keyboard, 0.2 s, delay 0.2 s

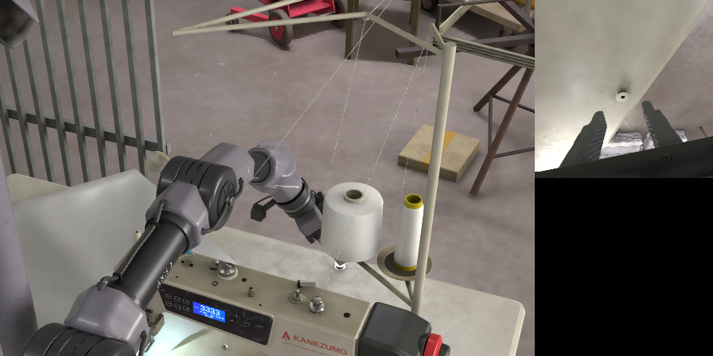R 135 1128 1341, 51 85 13, -24 0 97, 50. Camera 1182, 0 58 81, 100 0 0

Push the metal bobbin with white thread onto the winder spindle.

> d2 f4 w1
